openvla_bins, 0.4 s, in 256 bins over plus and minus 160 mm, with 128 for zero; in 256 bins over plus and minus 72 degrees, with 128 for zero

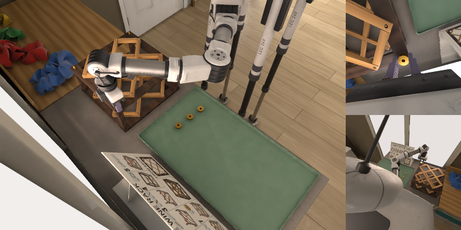R -211 -35 939, 4 54 84, 60 66 -45, 25. Base. Camera 934, -4 -54 -84

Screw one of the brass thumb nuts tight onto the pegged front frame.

128 128 128 129 141 148 93 128 128 128
